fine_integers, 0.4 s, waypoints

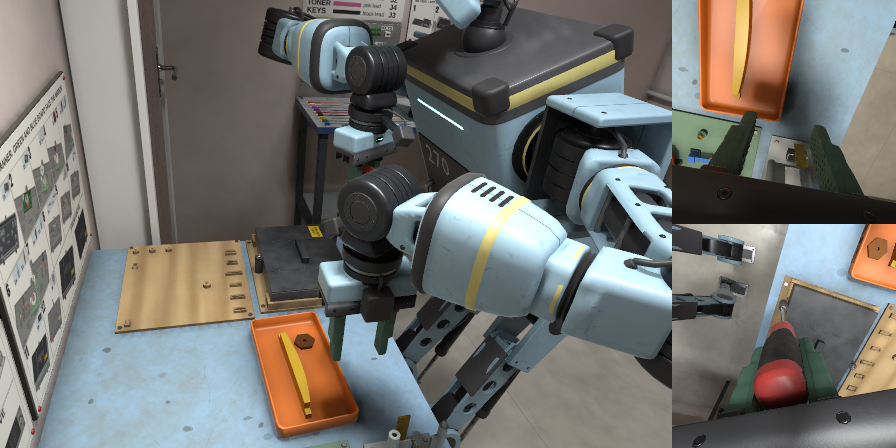R 309 56 1041, 0 0 -100, 87 49 0, 29. L 394 317 958, 0 0 -100, -100 2 0, 51. Base. Camera 599 758 1399, -30 -82 -48, -95 29 9
30877,5564,104129,-15866,-27060,-12,2897,39356,31720,95794,21946,-22428,30,5054,0,0,0

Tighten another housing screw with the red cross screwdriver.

30425,5567,103822,-26680,-16372,-46,6,39380,31748,95794,21942,-22425,28,5054,-1,-1,1
